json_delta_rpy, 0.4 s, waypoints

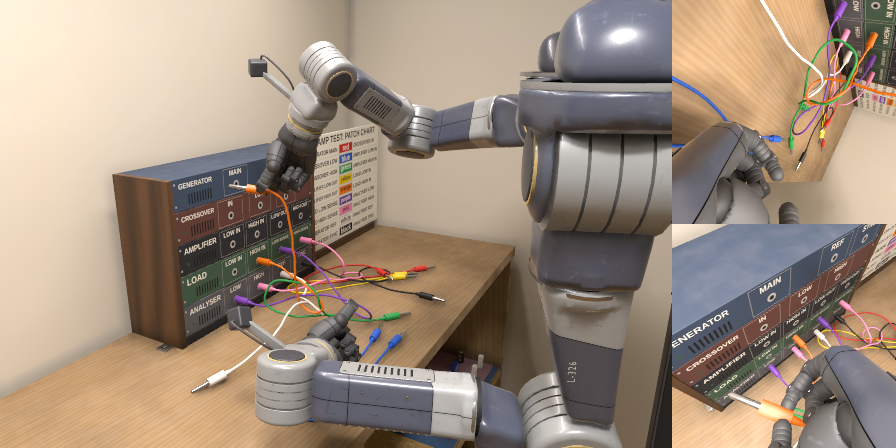R 539 -124 1101, 38 42 -83, 31 -90 -31, 1, tips 18 35 106, 19 57 107, 6 45 62, -10 43 55, -22 42 50. L 361 -48 951, -32 -90 30, -43 42 80, 11, tips 18 -28 106, 17 -66 108, 7 -43 75, -10 -40 66, -21 -39 59. Base. Camera 150 662 1311, 30 -91 -28, -95 -31 -1

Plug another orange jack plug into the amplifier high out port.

{"right": {"position": {"x": -44.1, "y": -73.3, "z": 35.9}, "rotation": {"roll": 6.1, "pitch": 2.2, "yaw": -6.5}, "grip": 0.00, "thumb": {"thumb_x": 2.4, "thumb_y": 15.9, "thumb_z": -8.9}, "index": {"index_x": 3.3, "index_y": -14.8, "index_z": -8.9}, "middle": {"middle_x": 0.0, "middle_y": -0.2, "middle_z": 0.1}, "ring": {"ring_x": -0.1, "ring_y": 0.3, "ring_z": -0.2}, "little": {"little_x": 0.4, "little_y": 0.0, "little_z": 0.0}}, "left": {"position": {"x": -0.4, "y": -0.7, "z": 0.0}, "rotation": {"roll": 0.1, "pitch": 0.0, "yaw": 0.0}, "thumb": {"thumb_x": 0.0, "thumb_y": 0.4, "thumb_z": 0.3}, "index": {"index_x": -0.2, "index_y": -0.3, "index_z": 0.0}, "middle": {"middle_x": 0.0, "middle_y": -0.1, "middle_z": 0.1}, "little": {"little_x": -0.5, "little_y": -0.2, "little_z": -0.3}}}
